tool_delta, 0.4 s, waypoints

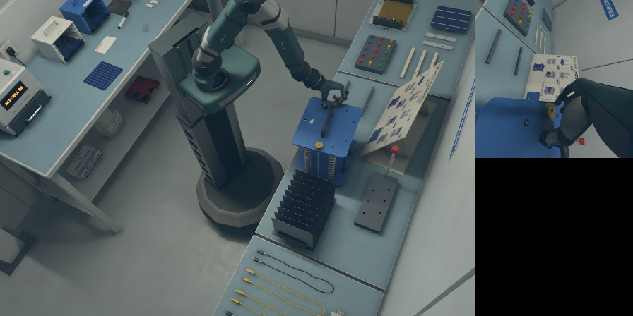R 194 1307 1003, 17 89 -42, 93 0 37, 22, tips 17 21 106, 17 73 107, 7 43 74. Base. Camera 1564, -14 85 52, 99 16 0

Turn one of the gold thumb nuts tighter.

R504500506500500500499t500500500i500500500m500500499 B500500500
